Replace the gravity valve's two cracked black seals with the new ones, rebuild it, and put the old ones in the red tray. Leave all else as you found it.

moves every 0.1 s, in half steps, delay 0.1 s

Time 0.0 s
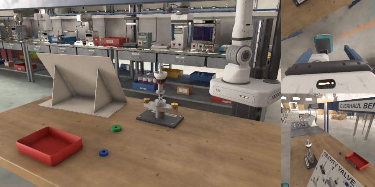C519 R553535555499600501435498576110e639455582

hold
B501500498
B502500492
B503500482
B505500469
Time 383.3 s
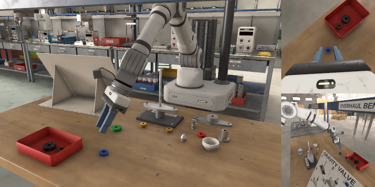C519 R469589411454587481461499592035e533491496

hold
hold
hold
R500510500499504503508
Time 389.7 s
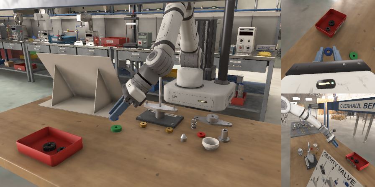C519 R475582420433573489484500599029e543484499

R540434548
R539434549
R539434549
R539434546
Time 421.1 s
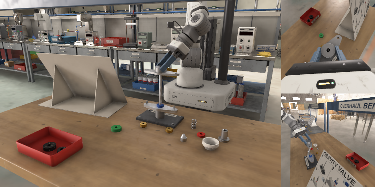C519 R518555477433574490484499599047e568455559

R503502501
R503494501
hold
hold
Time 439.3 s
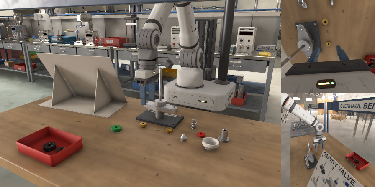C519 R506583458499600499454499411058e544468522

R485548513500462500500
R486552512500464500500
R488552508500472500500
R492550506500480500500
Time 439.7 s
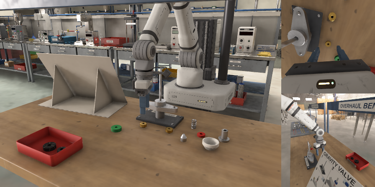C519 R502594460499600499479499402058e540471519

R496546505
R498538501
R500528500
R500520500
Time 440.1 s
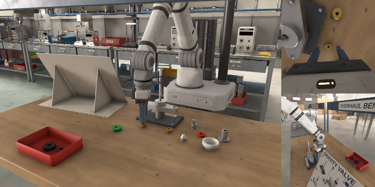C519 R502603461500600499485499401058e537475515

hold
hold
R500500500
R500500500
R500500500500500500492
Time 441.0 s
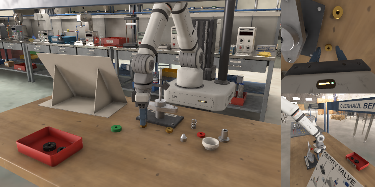C519 R502605461500600499485499401050e536476513

R500512500500500500493
R502514499
R502514499
R500512500
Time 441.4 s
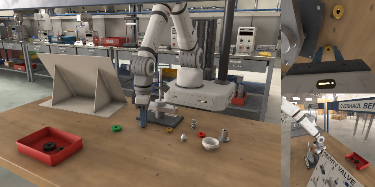C519 R502608461500600499485499401037e535477512

R498508501
R500506500
hold
hold
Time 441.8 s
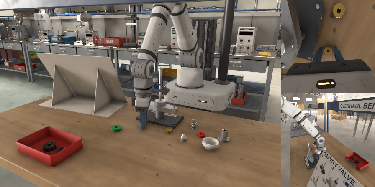C519 R502610461500600499485499401037e534478511

hold
R497498502498500501500
R494498502498502501500
hold
hold
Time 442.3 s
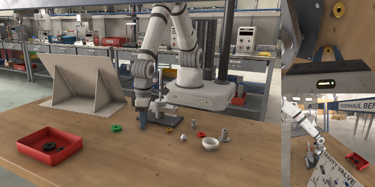C519 R501610461499600498485498401037e534478511

hold
R500498500500500500495
hold
R500500500
R500500500500500500495
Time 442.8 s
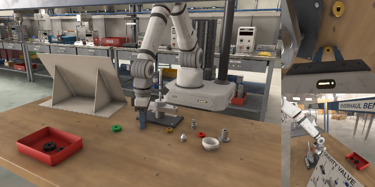C519 R501610461499600499484498401034e534478511

R500500500500500500495
R500500500500500500495
R500500500500500500495
hold
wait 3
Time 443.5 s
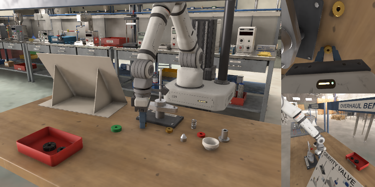C519 R501610461499600499484499401027e534478511

hold
R501490502
R501478502
R501466502
R500456500
R500448500500498500500
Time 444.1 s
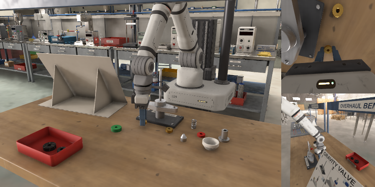C519 R501606461499600498484498401027e535476513

R499442503500496500500
R497444514500486500500
R494450523500474500500
R492460530500468500500
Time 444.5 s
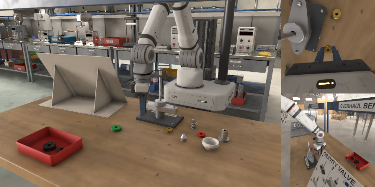C519 R501595462499600498489498401027e539471519

R491470533500466500500
R495476538500464500500
R498478543500466500500
R507484549501472502500
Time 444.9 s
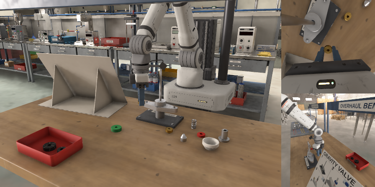C519 R499588468500600498513498401027e541467526

R515492553503480501500
R523498555502486499500
R524502552500490500500
R521506544500494500500
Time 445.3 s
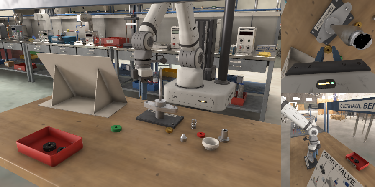C519 R502586479500600498529499404027e545463534

R516510533500496500500
R508514519
R503514508
R501512502
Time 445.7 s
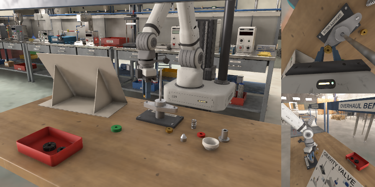C519 R505588486499600498533498405027e547461538

R503508501
hold
R500500500
hold
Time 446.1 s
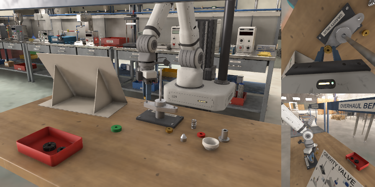C519 R505590486500600498533498405027e546462537

hold
R500500500
hold
R500500500502500499500
R500500500
hold
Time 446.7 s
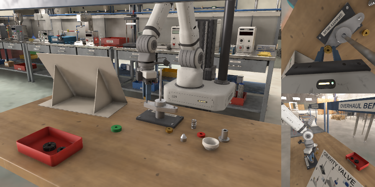C519 R505590486500600498533499405027e546462536

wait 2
R500500500
hold
R500502500
hold
R500502500
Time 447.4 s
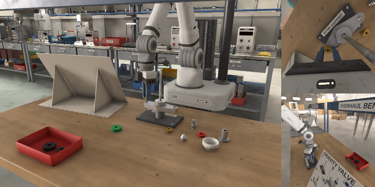C519 R505590486500600499533499405027e545462536

hold
R500502500
hold
R501502502
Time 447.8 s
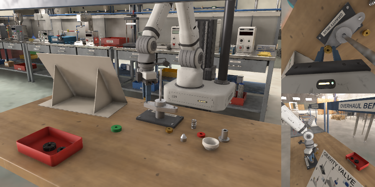C519 R505591486500600499533499405027e545462536

hold
R500502500
hold
R500502500
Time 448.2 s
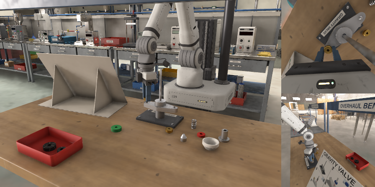C519 R505591486500600499533499405027e545462536

hold
R500502500
hold
R500502500
hold
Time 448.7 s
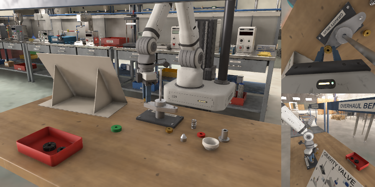C519 R505591486500600499533499405027e545462535

R500500500
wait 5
R500500500500502500500
R500500500500516500500
R500500500500530500500
R500500500500538500500
R500500500500540500500
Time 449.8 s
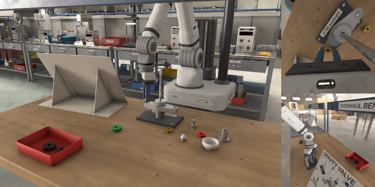C519 R505591486500600499519499402027e545462535

R501500502500540500500
R501502502500540500500
R501502502500540500500
R499502503500540500500
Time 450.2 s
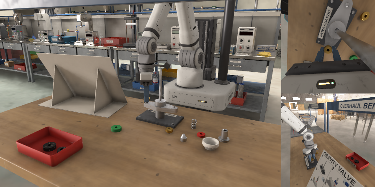C519 R505592487499600499490499401027e545462535

R499502503500540500500
R499502503500540500500
R501502502500540500500
R501502502501540502500
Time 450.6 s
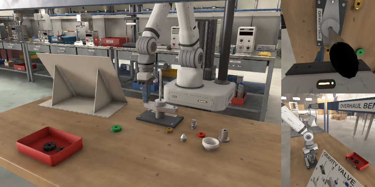C519 R505592487499600499461499408027e545462536

R501502502500540500500
R501502502500540500500
R501502502500540500500
R501502502500538500500
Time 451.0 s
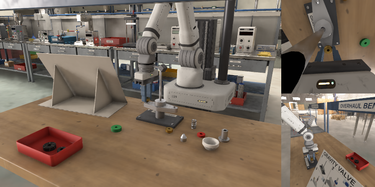C519 R505592487498600499436498423027e545462536

R501502502500538500500
R501502502500540500500
R501502502500540500500
R501502502500540500500
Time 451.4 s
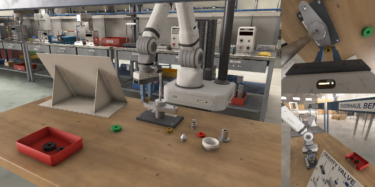C519 R506592487498600500417498444027e545462536

R501502502500540500500
R501502502500540500500
R501502502500540500500
R501502502500536500500
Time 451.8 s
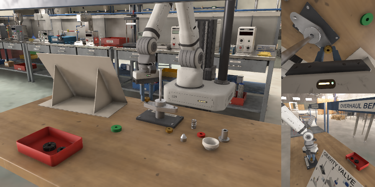C519 R506592487498600500405498470027e545462536

R501502502500524500500
hold
hold
hold
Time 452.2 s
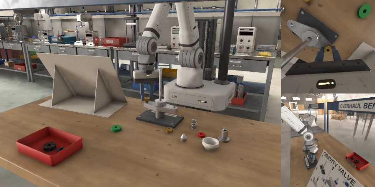C519 R506592487499600500401499484027e545462536

hold
R499500503
hold
R499498503
hold
R501496502
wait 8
R501498502500500500500
hold
hold
hold
R500498500500500500500
hold
hold
hold
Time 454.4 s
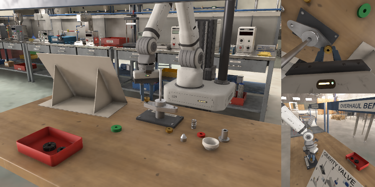C519 R506592487499600500401499485027e545462535

R500500500500500500515
R500500500500500500508
hold
hold
hold
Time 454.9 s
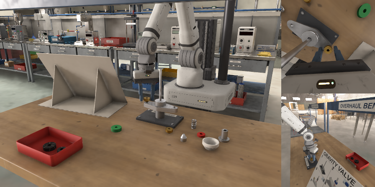C519 R506592487499600500401499485035e545462535

hold
R501498502500478500500
R501496502500456500500
R501498502500432500500
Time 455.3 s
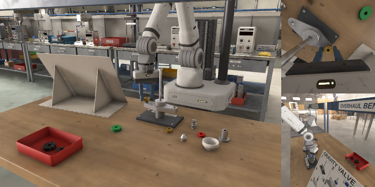C519 R506591488499600500403499475035e545462536

R500500500500414500500
R500500500500406500500
R500500500500404500500
R500500500500404500500
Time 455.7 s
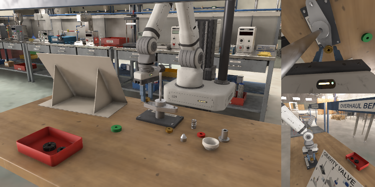C519 R506591487499600500435499424035e545462536

R500500500500404500500
R500500500500404500500
R500500500500406500500
R500500500500422500500
